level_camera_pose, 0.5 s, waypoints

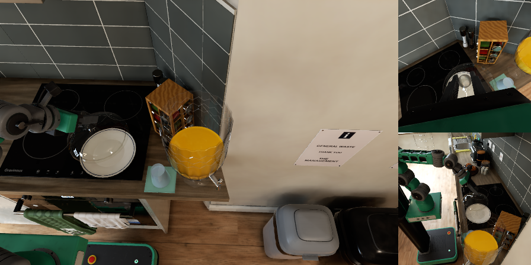R -341 620 437, 22 79 57, 94 -1 -35, 31. Camera 938, 0 85 52, 100 0 0
R415655359522579557594499465031

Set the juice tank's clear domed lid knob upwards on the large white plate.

R405689368516579559597500474000
